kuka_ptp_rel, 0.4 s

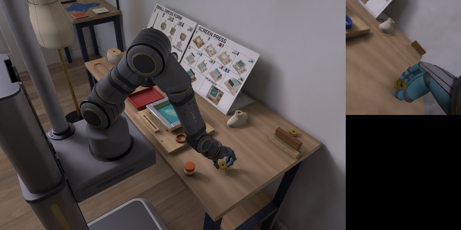R joints 57 32 12 131 -49 -22 13, 379 -217 28, 3 -2 -100, 98 -18 4, 24, tips 13 21 104, 18 58 105, 4 58 105. Torso joints 530. Base. Camera -99 -613 762, 42 64 -64, 83 -56 0

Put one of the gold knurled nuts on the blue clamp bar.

PTP_REL {A1 -8.77, A2 -0.52, A3 -0.35, A4 2.36, A5 11.49, A6 -12.51, A7 -12.75}
GRIP(9.7)
SET_thumb({thumb_x -1.0, thumb_y -1.0, thumb_z 1.0})
